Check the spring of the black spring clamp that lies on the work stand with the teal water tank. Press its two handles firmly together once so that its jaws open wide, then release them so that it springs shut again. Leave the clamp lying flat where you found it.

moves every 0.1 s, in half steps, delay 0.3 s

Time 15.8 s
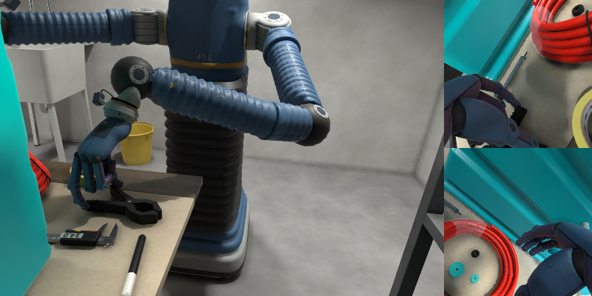C524 R373542407500600500485500401116t515473639i523611642m506611642r489611637e316524532 L444587389500600501543499590051t515506642i515413641m506466580r492468570e563571458

Lt500501499i500496501
Lt499499498i500495501
hold
Li500498500
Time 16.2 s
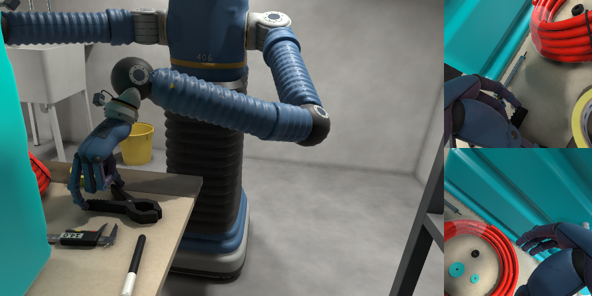C524 R373542407500600500485500401116t515473639i523611642m506611642r489611637e316524532 L444587389500600501543500590057t516511643i515411642m506466580r492468570e563571458

hold
hold
L501480502
L502460503
L503436505
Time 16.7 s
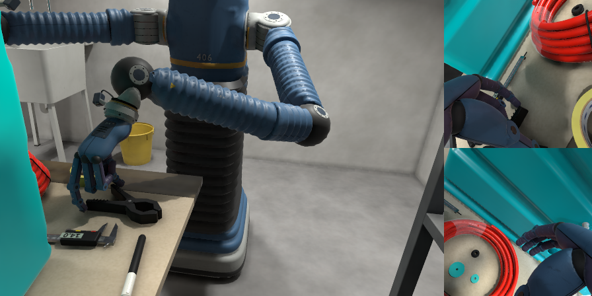C524 R373542407500600500485500401116t515473639i523611642m506611642r489611637e316524532 L444587389500600500543500590058t515510641i515408642m506466580r492468570e563571458

L505420509e491460484
L506406519e495454482
L509404532e497458486
L511412549
